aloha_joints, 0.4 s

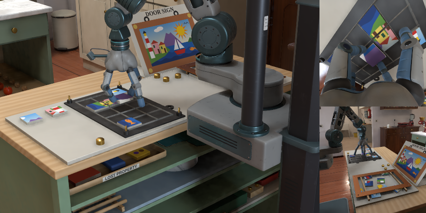R joints -4 -25 17 127 0 35 117, 495 160 866, 0 0 -100, 3 -100 0, 51, tips 0 -37 157, 97 0 156, 0 33 157, -98 0 155. Torso joints 589. Base. Camera -838 1086 1493, 72 -58 -38, -64 -77 -2
[-0.068, -0.441, 0.305, 2.220, 0.003, 0.617, 2.045, 0.32, 0.000, -0.037, 0.157, 0.097, 0.000, 0.156, 0.000, 0.033, 0.157, -0.098, 0.000, 0.155, 0.589, 0.000, 0.000, 0.000]

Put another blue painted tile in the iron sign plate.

[-0.081, -0.437, 0.339, 2.229, 0.004, 0.575, 2.080, 0.22, 0.000, -0.031, 0.155, 0.097, 0.000, 0.155, 0.000, 0.025, 0.154, -0.098, 0.000, 0.155, 0.589, 0.000, 0.000, 0.000]
